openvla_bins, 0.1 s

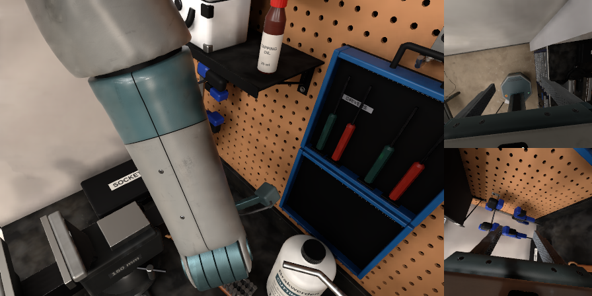R -41 5 543, -13 -45 88, 18 86 47, 86. L -687 71 228, -5 73 68, 77 -40 49, 128. Camera 667, 5 -73 -69

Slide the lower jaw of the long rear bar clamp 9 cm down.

132 125 139 142 126 139 171 128 128 128 128 128 128 255
